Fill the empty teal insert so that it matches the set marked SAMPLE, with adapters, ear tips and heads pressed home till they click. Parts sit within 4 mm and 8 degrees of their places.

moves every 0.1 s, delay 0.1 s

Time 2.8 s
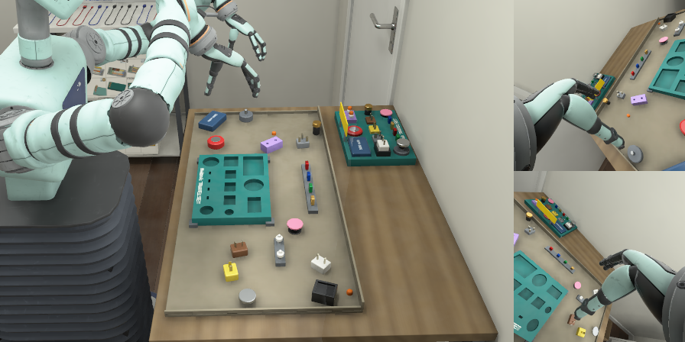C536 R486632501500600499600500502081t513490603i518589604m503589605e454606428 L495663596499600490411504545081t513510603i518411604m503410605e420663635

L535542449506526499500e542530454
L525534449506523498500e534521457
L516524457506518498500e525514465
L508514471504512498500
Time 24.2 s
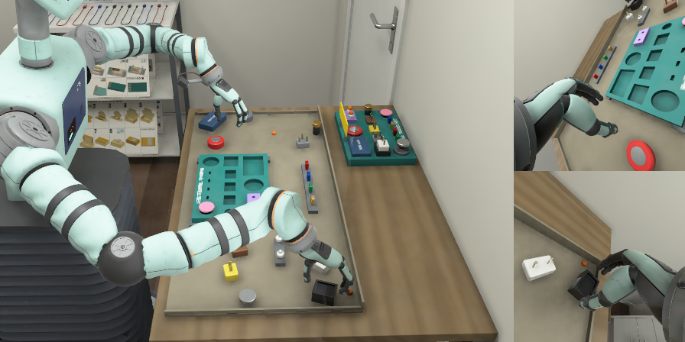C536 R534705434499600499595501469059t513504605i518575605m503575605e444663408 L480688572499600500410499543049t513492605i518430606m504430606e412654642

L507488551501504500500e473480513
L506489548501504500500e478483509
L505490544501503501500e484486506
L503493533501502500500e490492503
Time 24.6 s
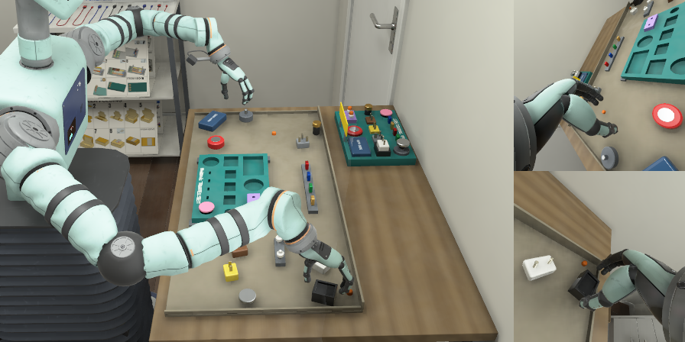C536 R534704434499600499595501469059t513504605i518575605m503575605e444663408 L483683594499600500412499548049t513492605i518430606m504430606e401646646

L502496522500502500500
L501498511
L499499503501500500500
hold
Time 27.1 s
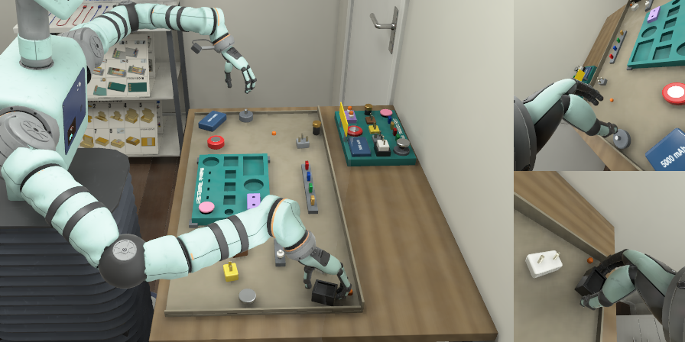C536 R534710434500600499595500468049t513507605i518568605m503569605e444665409 L484682602499600501413499550049t513492605i518430606m504430606e399645647

Rt500503500i500495500m500495500
Rt500503500i500495500m500495500
Rt500499500i500500501m500499500
Rt500507499i500497499m500498499
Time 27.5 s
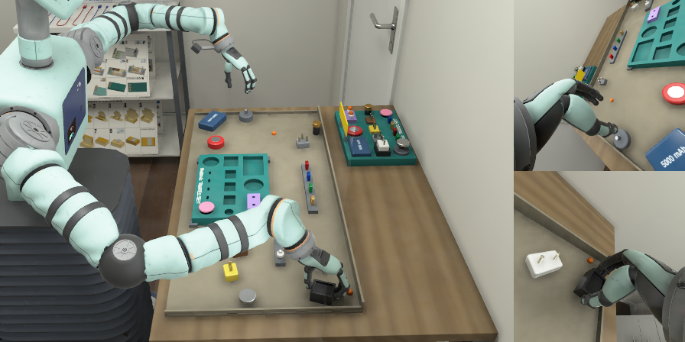C536 R534710434500600499595500468044t513508605i518564606m504564606e444665409 L484682602499600501413499550049t513492605i518430606m504430606e399645647

Rt500515498i500492498m500497498
Rt501520497i500488497m500494498
R498497500
R498491500t501520497i499486498m500492499
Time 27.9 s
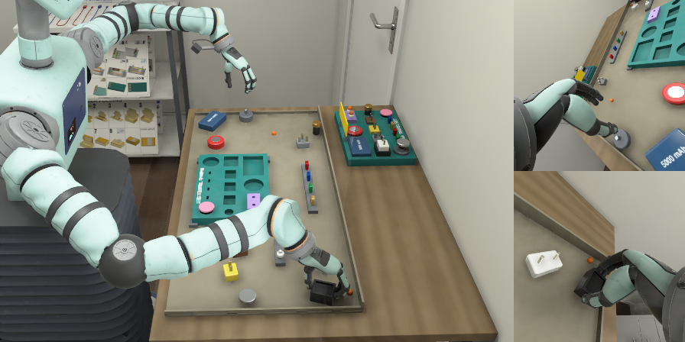C536 R534710434500600499595500468041t513510604i518563605m503564605e444665409 L484682602499600501413499550049t513492605i518430606m504430606e399645647

R498483500
R498474502500498500500
R497470506500496500500
R492476516500492501500
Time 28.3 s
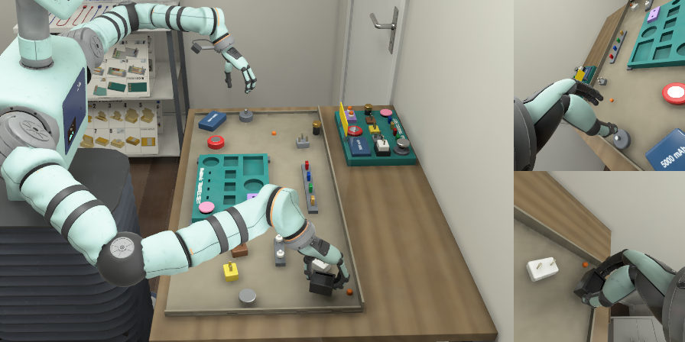C536 R533700436500600499596500471041t513510605i517563606m503563605e444661407 L484682602499600501413499550049t513492605i518430606m504430606e399645647

R487485526499488501500
R484493534499484501500
R482498537500482501500
R482499538500482501500
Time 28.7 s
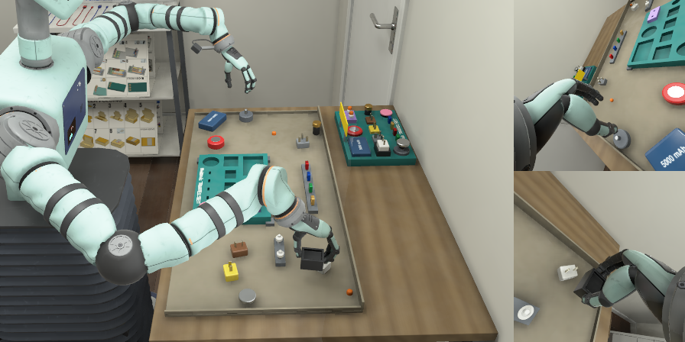C536 R527697450499600497600501493041t513510605i517563606m503563605e444661407 L484682602499600501413499550049t513492605i518430606m504430606e399645647

R483498538500482502500
R482498537500482502500
R481499537499482502500
R481498538499482502500
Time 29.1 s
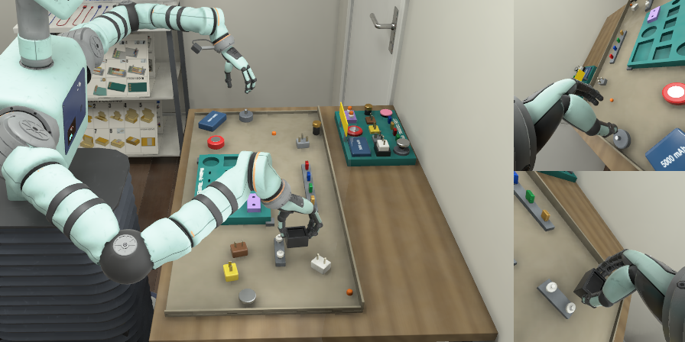C536 R519697466498600495598503521041t513510605i517563606m503563605e445663410 L484682602499600501413499550049t513492605i518430606m504430606e399645647

R482497537500482502500
R482498537501482502500
R481499536501482502500
R482498536500482502500
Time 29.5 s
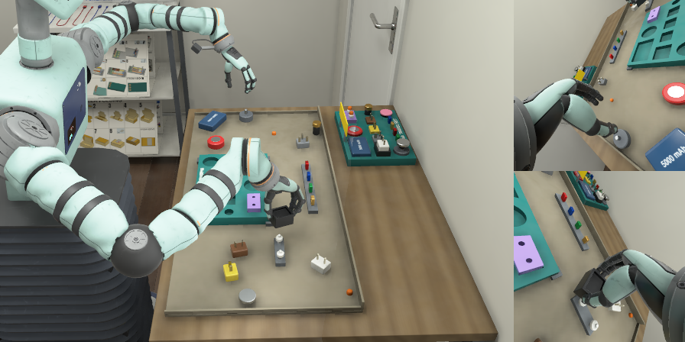C536 R511697483497600494588506547041t513510605i517563606m503563605e448664415 L484682602499600501413499550049t513492605i518430606m504430606e399645647

R482497537500482502500
R481497537500483502500
R481497537500483502500
R481498536501482502500
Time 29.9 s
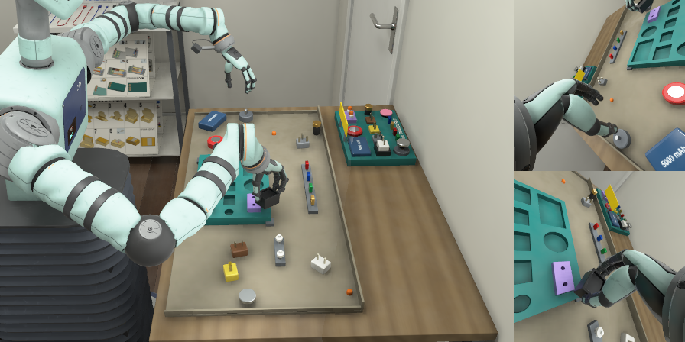C536 R503696499495600492572509568041t513510605i517563606m503563605e453664423 L484682602499600501413499550049t513492605i518430606m504430606e399645647

R481498536501482502500
R480499536500482503500
R481498536501482503500
R482498536501483502500
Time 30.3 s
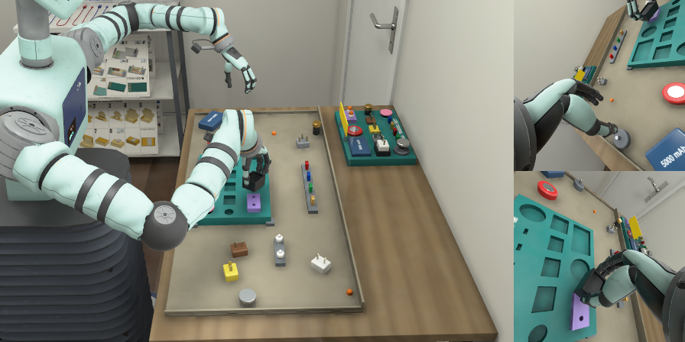C536 R495696516494599491550511586041t513510605i517563606m503563605e457665434 L484682602499600501413499550049t513492605i518430606m504430606e399645647

R482498536501483502500
R482499536501482503500
R481499536501482503500
R481499536501482502500
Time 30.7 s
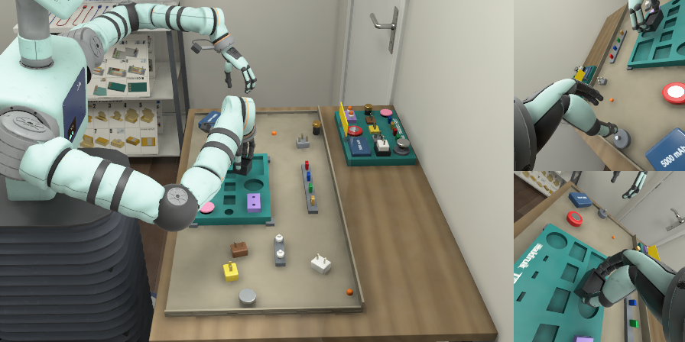C536 R488696532492599490525512596041t513510605i517563606m503563605e460665448 L484682602499600501413499550049t513492605i518430606m504430606e399645647

R482499535501483502500
R485502531501485502500
R487506525501488502500
R491510516501492501500
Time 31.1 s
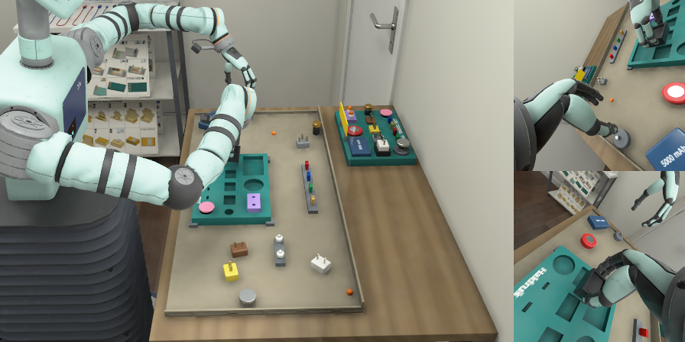C536 R481698547491599489501511599041t513510605i517563606m503563605e460665462 L484682602499600501413499550049t513492605i518430606m504430606e399645647

R495512508501496500500
R498507502
hold
R499499499
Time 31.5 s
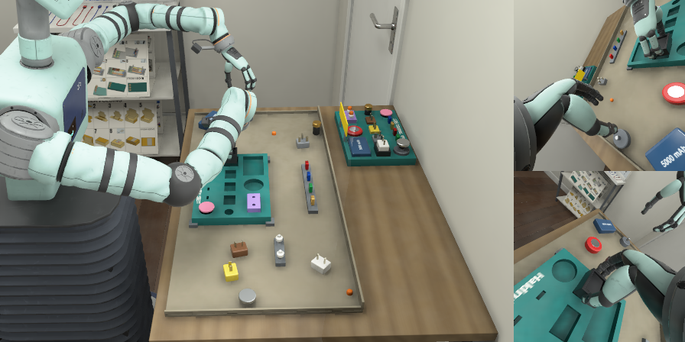C536 R480702549491599489498511599041t513510605i517563606m503563605e459667464 L484682602499600501413499550049t513492605i518430606m504430606e399645647

hold
hold
R499499499501501500500
R500500499501501501500
R501501499
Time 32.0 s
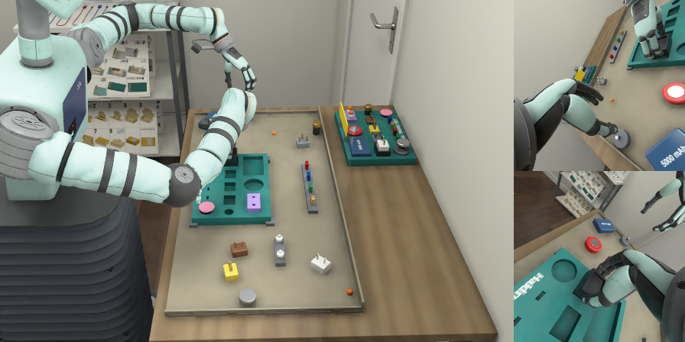C536 R480703549491599490499510599041t513510605i517563606m503563605e458667464 L484682602499600501413499550049t513492605i518430606m504430606e399645647

R500501500501500500500
R500500501
R501499501
R501498501
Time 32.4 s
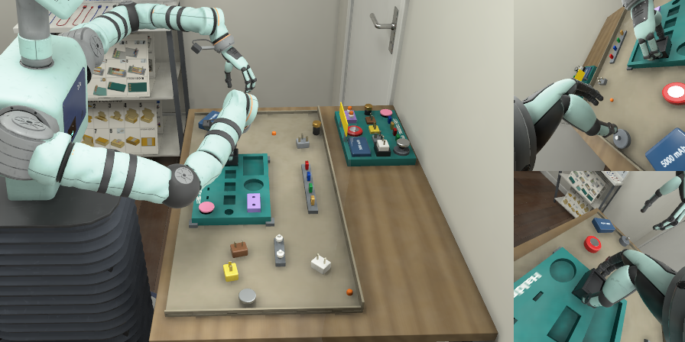C536 R481703550490599491499509600041t513510605i517563606m503563605e458668465 L484682602499600501413499550049t513492605i518430606m504430606e399645647

R500498500502500498500
R498500498504500496500
R496502497506500494500
R496503497507500494500e493517489
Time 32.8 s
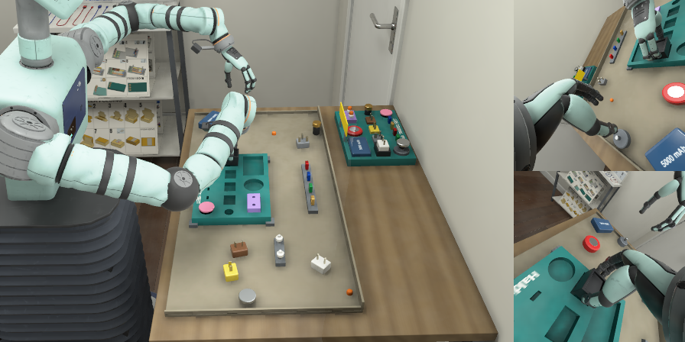C536 R481704550496600496499504600041t513509605i517562606m503563605e457671462 L484682602499600501413499550049t513492605i518430606m504430606e399645647

R497503497506500495500
R498502497
R498502498501500499500
hold
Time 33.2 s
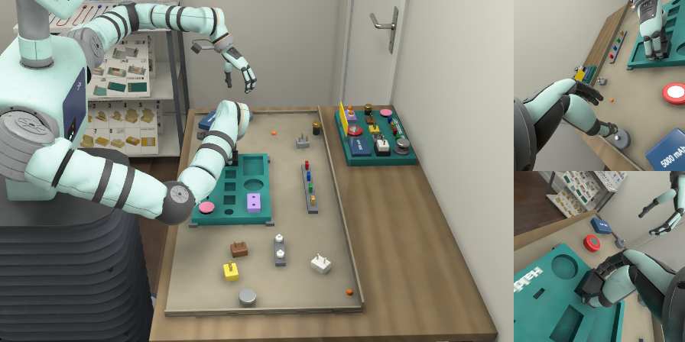C536 R480706549500600501499499600041t513510605i517562606m503563605e455675459 L484682602499600501413499550049t513492605i518430606m504430606e399645647

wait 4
R499498498
hold
hold
R499499499t501516498i500490498m500495499
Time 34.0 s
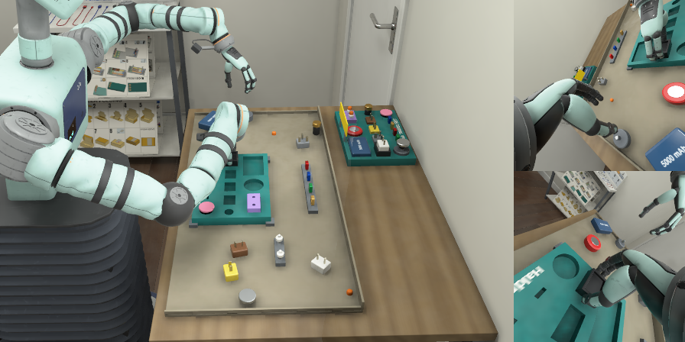C536 R480706549500600502499498600041t513510605i517563606m503563605e455675459 L484682602499600501413499550049t513492605i518430606m504430606e399645647

R499500499t500505500i500497500m500498500
Rt500499500i500501500m500501500
Rt500499500i500501500m500501500
R499497499t500498500i500502500m500502500
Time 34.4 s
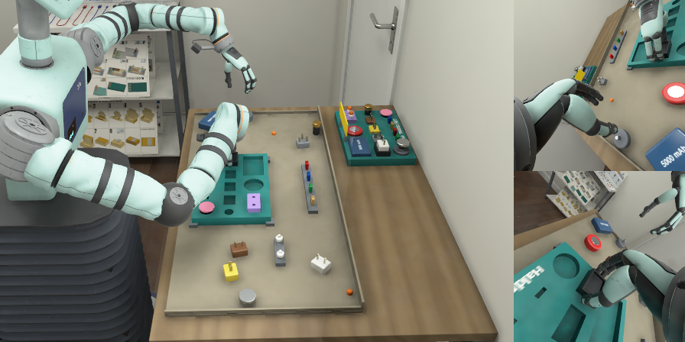C536 R480707549500600502499498600044t513508605i517564606m503565606e455675459 L484682602499600501413499550049t513492605i518430606m504430606e399645647

R499495498t500498500i500502500m500502500
R499489498t500495500i500507500m500507500
R500482497500501500500t500503500i500495500m500496500
R503479489500504500500t500510500i500494500
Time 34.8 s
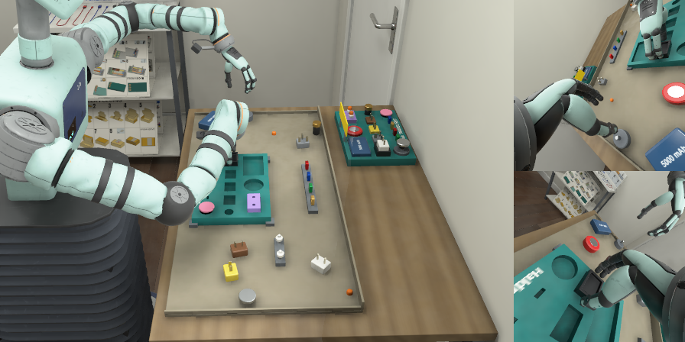C536 R480702548500600502500498600051t513505605i518568606m503568606e456673458 L484682602499600501413499550049t513492605i518430606m504430606e399645647

R508480479500508500500t500512499i500495499m500494499
R512488468500512500500t500501500i500496499
R514496459499516500500t500504499i500494499m500496499
R516501454499517500500t500501500i500498500m500498500
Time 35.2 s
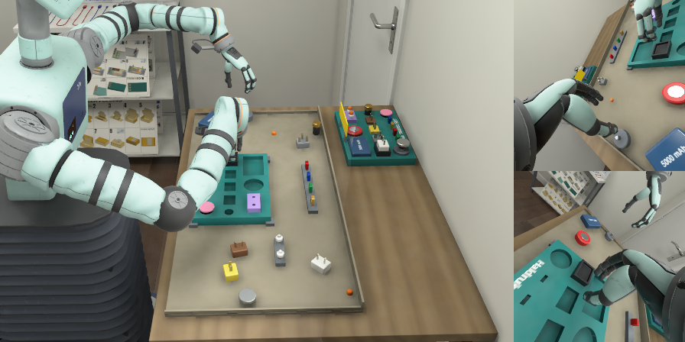C536 R485697535501600501518499598035t513513604i517560605m503562605e457671446 L484682602499600501413499550049t513492605i518430606m504430606e399645647

R517502453500517500500t500505500
R517502454500517500500t500503500i500499500e489504467
R518503455499517501500t501510499i500494499m500497499e488503470
R518503455499517500500t500501500i500501500m500499500e488501472
